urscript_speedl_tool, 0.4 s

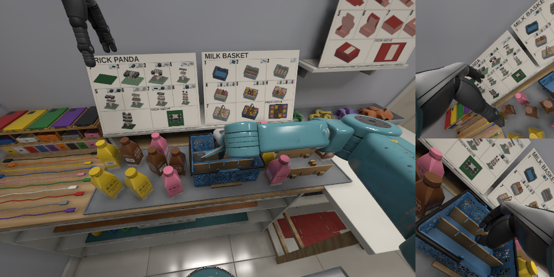R 41 382 324, -1 99 10, -10 -10 99, 19, tips 15 30 124, 21 63 125, 4 64 125. L -225 71 338, 0 100 0, 18 0 -98, 96, tips 15 12 123, 21 -106 124, 4 -106 125. Camera 513, 0 69 72, 100 0 0

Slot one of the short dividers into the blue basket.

speedl(in_tool([-0.071, 0.000, -0.134, 0.00, 0.00, 0.00]), a=5) # right
rq_move(205) # right
set_thumb([0.000, 0.000, 0.000]) # right
set_index([0.000, 0.000, 0.000]) # right
set_middle([0.000, 0.000, 0.000]) # right
speedl(in_tool([0.000, 0.000, 0.000, 0.00, 0.00, 0.00]), a=5) # left
rq_move(0) # left
set_thumb([0.000, 0.000, 0.000]) # left
set_index([0.000, 0.000, 0.000]) # left
set_middle([0.000, 0.000, 0.000]) # left
